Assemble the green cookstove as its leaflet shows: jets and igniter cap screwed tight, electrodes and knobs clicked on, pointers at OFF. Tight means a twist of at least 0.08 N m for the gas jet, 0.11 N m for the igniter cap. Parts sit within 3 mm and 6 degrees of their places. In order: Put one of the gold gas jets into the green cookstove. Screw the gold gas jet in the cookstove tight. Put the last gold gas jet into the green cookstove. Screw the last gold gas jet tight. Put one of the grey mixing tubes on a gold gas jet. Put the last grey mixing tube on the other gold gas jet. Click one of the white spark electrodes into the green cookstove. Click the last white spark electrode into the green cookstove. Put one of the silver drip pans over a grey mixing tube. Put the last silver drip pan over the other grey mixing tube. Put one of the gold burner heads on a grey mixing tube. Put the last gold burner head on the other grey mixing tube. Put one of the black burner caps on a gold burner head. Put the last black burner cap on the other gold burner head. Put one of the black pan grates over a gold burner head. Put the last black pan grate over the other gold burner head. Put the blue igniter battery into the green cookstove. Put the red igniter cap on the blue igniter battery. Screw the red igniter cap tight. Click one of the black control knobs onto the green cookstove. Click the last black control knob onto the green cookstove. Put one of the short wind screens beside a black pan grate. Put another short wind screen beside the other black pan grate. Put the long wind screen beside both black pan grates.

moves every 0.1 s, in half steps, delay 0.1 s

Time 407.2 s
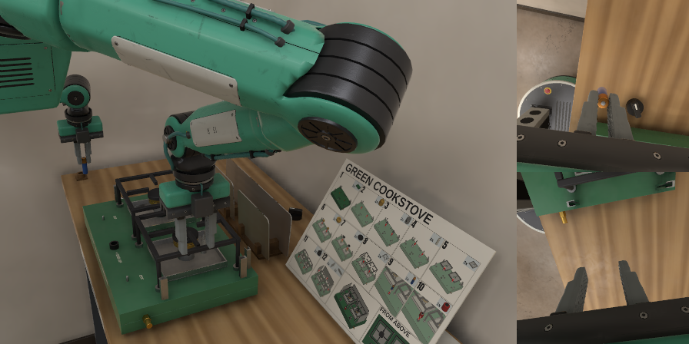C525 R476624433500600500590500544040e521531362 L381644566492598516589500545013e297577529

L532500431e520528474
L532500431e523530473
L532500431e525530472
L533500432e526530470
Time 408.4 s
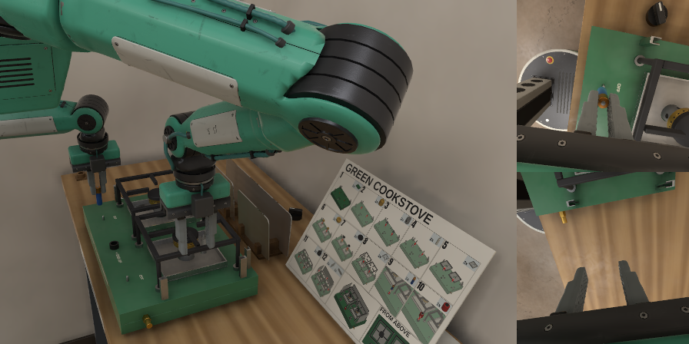C525 R476625433500600500590500544040e521531362 L405644521492598516589500545013e315595509

L532498435e536518461
L533500433e536518461
L531502433e536516461
L532502435e536514461
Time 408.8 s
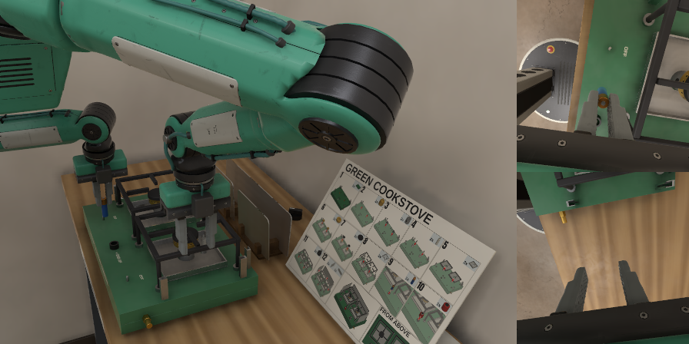C525 R476625433500600500590500544040e521531362 L412644506492598516589500545013e323599500

L530504439e535512465
L524516449
L518526462
L509528478
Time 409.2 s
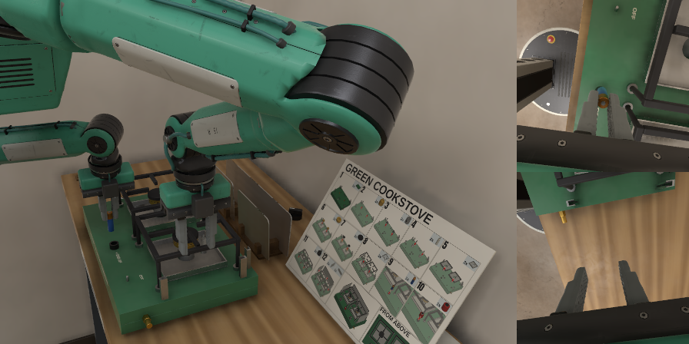C525 R476625433500600500590500544040e521531362 L419647494492598516589500545013e330601492

L501524492
L496514498
L496504500
hold
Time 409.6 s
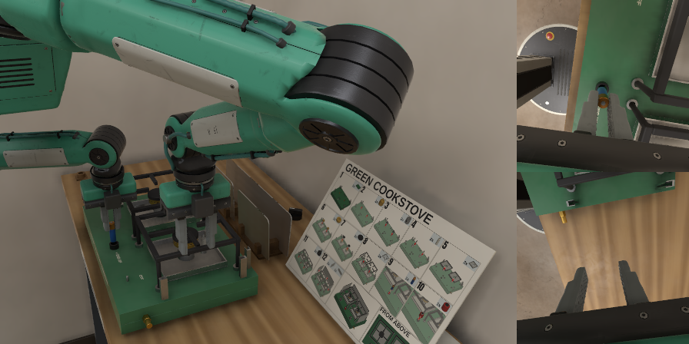C525 R476624433500600500590500544040e521531362 L420651492492599515589500545013e331602491

hold
hold
hold
L498500504
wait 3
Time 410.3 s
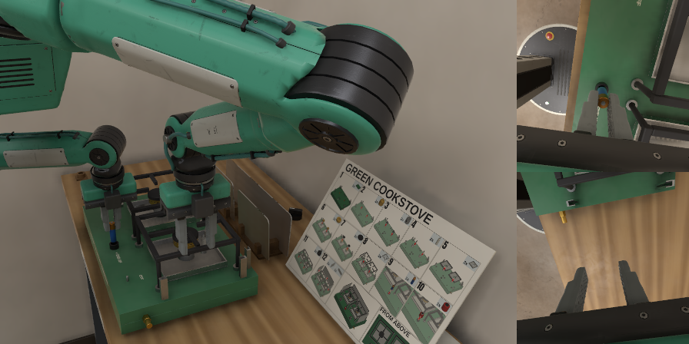C525 R476625433500600500590500544040e521531362 L420651492492599515589500545013e331602491

L496500500
L496502498
L496504498
L498504499
L497504501
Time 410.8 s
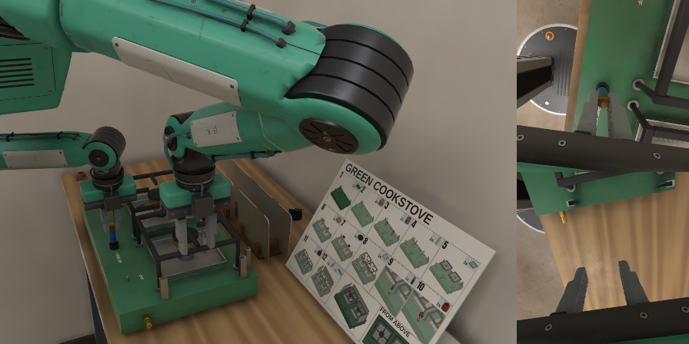C525 R476624433500600500590500544040e521531362 L420652492492599515589500545013e331602491

L497502501
L497502501
L497504501
L497506501
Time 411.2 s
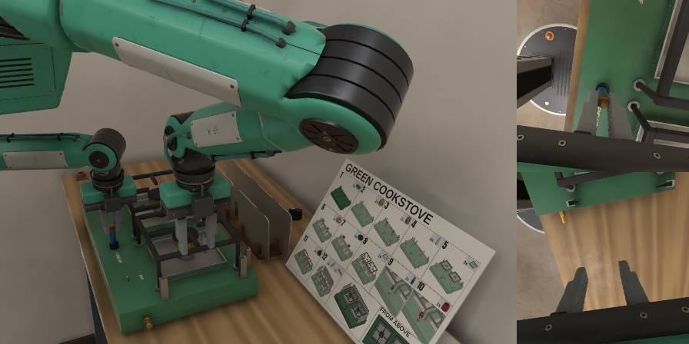C525 R476625433500600500590500544040e521531362 L420653492492599515589500545013e331602491

L497506501
L497506501
L497506501
L498508499
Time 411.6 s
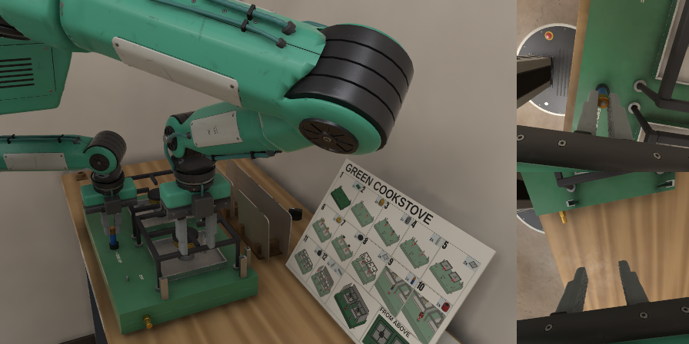C525 R476625433500600500590500544040e521531362 L420654492492599515589500545013e331602491

L498510499e503502508
L497512501
L496512500
L497510501
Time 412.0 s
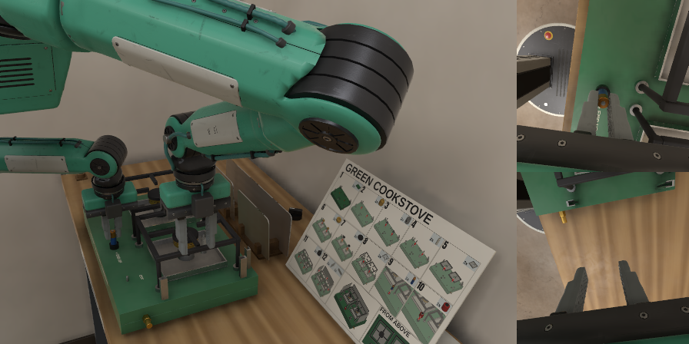C525 R476624433500600500590500544040e521531362 L420657492492599515589500545013e331602492

L497510501
L497510501
L497508501
L497506501
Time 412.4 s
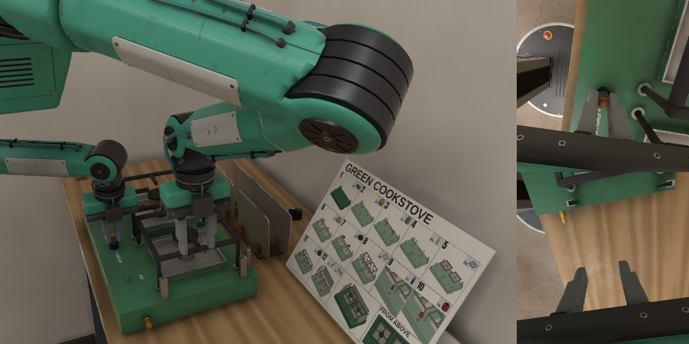C525 R476625433500600500590500544040e521531362 L420659492492599515589500545013e331602492

L497506501
L497504501
hold
hold
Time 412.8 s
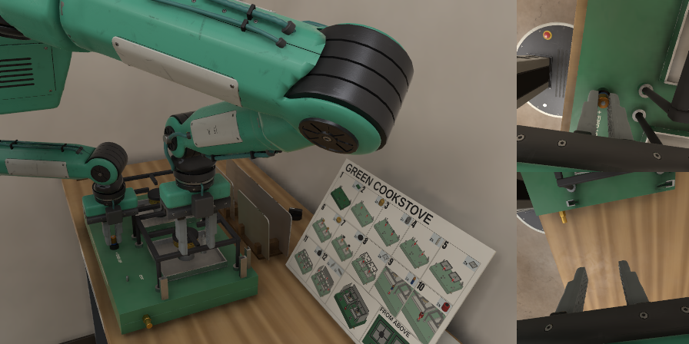C525 R476625433500600500590500544040e521531362 L420661492492599515589500545013e331602492

L497500501500500500517
hold
hold
hold
hold
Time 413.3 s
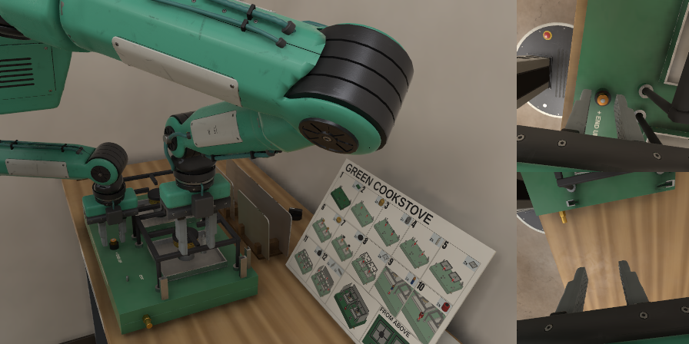C525 R476625433500600500590500544040e521531362 L420661492492598515589500545030e331602492

hold
R500494500500506500500 L498480499
R503490497500512500500 L497458501
R504486495500516500500 L495442507e499500502
R507484494500520500500 L491436516500502500500e498500510
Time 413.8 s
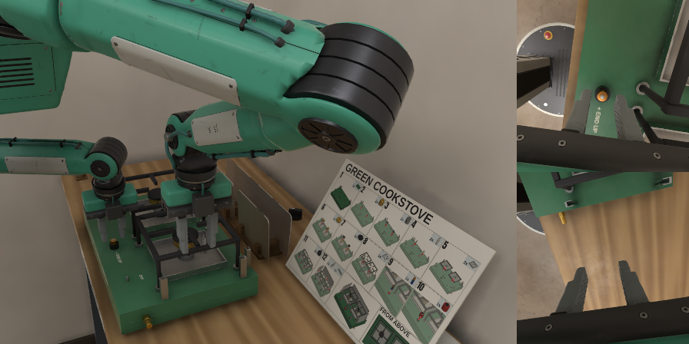C525 R476624433500600500592500540040e520530361 L420656492492599515589500545030e331602491

R509482495500524500500 L484440539502506501500e490500524
R508482492498526499500 L474450561504508502500e483498540
R507480494498526499500 L469454572502510501500e479496550
R509480495500526500500 L468456575502510501500e478494552
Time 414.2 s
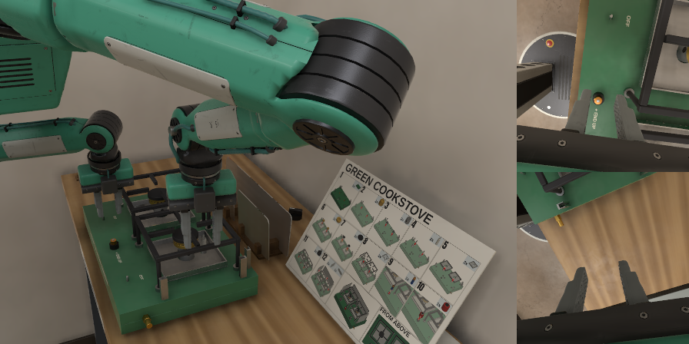C525 R479620431500600500597500524040e519529357 L417643500493598517591500542030e328601496

R508480492500526500500 L470460576504510502500e479494554
R508480492501526498500 L476464577504510502518e485494556
R508482492501526498500 L489470582504512502500e495496559
R508484492500526500500 L501478583506514502500e506498561
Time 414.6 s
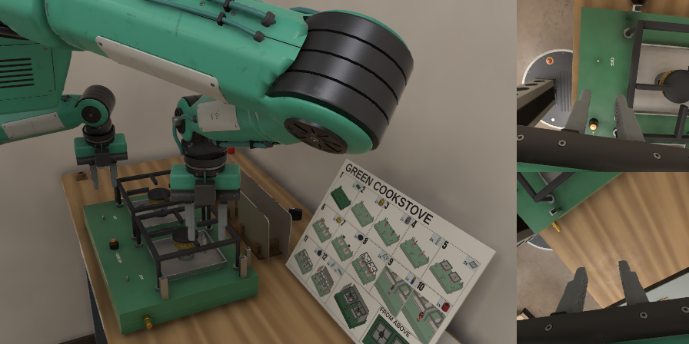C525 R481616430500600500600500504040e517527352 L411634517494598519594500534039e323600508

R509482493500526500500 L517488583508514501500e519504562
R509482495500524500500 L528496582508512501500e530508558
R508482492500526500500 L535498580509512499500e534508558
R508480492500526500500 L535498576509512499500e533504555
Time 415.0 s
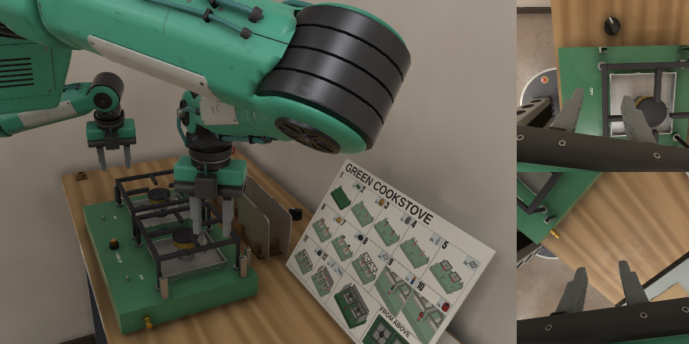C525 R483612428500600500599500484040e515525347 L414632535495597524597499524048e327600522

R508482492500524500500 L532498579508512501500e530500556
R505486493498524499500 L532496583506512501500e528496556
R504488495498526499500 L532496583507512499500e527494555
R504486495500526500500 L533498586509512499500e526492557
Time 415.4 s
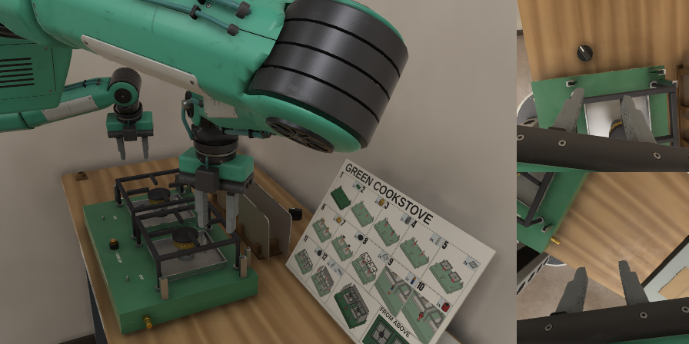C525 R485609427500600500594500465040e513523344 L422631552497595530599499515048e334600534

R504486495500526500500 L533498581509514499500
R505486493500526500500 L532498579509514499500
R505488493500526500500 L530498578507512499500
R505488493500524500500 L530496578507512499500
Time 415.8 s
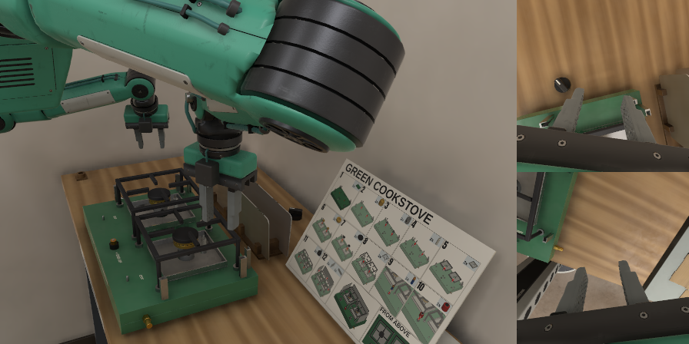C525 R487606426500600500585500447040e511522341 L430631571500593536600498505048e339598546

R503488493500524500500 L532496579509512499500
R503486493500526500500 L532498579509512499500e526482546
R503486493500526500500 L532498579508514501500
R503488493500526500500 L534498579506514501500
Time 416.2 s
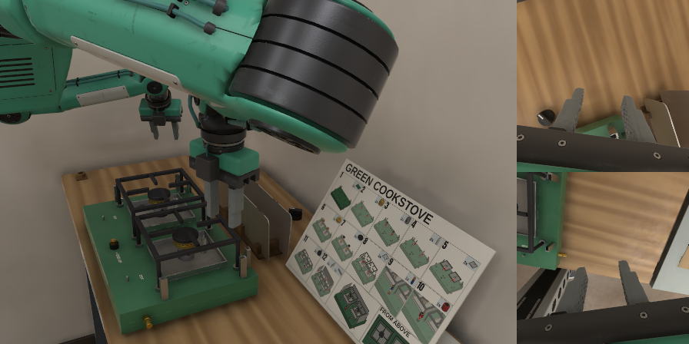C525 R489604424500600500573500431040e509521338 L437631589503591542600498496048e344595555

R503488493500526500500 L534496579507512499500
R503488493500524500500 L532494577509512499500
R503488493501522498500 L529496569509512499500
R502490494501520498500 L525498559507510499500
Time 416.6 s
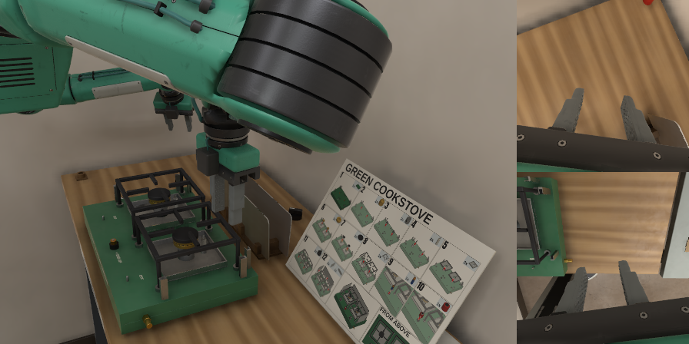C525 R490601423500600500558500419040e507520335 L445631606507588546599500486048e350591563

R502494496500514500500 L517498542504506500500
R501496498500510500500 L510498528503504499500
R501496498 L505498513
hold
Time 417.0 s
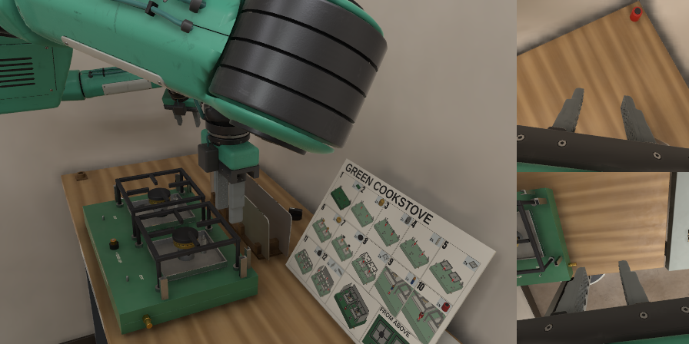C525 R491600422500600500548500412040e506520334 L450631617509587549598500480048e354589567

hold
hold
hold
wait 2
R497500501
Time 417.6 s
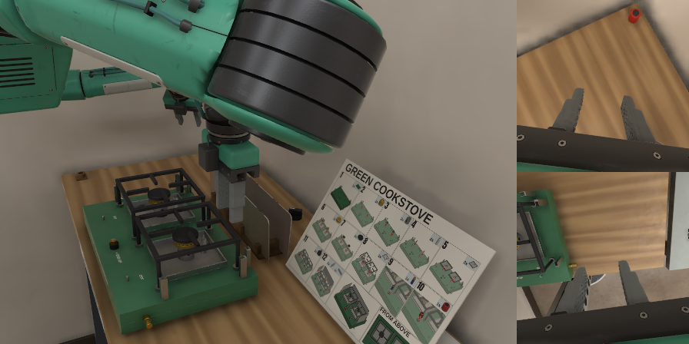C525 R491600422500600500548500412040e506520334 L450631617510587549598500480048e354589567

hold
hold
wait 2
R496502498
R496508498e505506504 Le501504509
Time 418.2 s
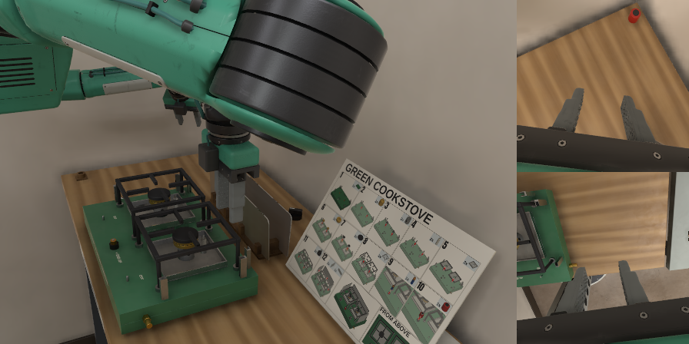C525 R491600422500600500548500412040e506520334 L450631617510587549598500480048e354589567

R498514499e505512504 Le502510512
R500516500e503520503 Le503516508
R498520499e501524503 L498496499e504518506
R496526498e501528503 L498496499e503522508
